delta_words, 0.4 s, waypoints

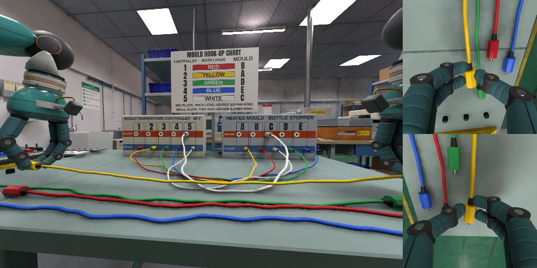R 360 71 215, 8 100 -1, 0 1 100, 9, tips 0 -14 145, 12 12 146, -12 14 147. L -346 69 276, -10 99 -9, -14 -10 -99, 9, tips 0 14 145, 12 -11 146, -12 -12 147. Base. Camera 121, 0 5 100, 100 0 0

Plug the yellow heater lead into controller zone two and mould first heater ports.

R left 5 up 19 away 16 ccw 4 close 9t500517492i500488495m500485494 L right 4 up 14 away 17 cw 4 close 9t500483492i500512495m500514494 B500500500
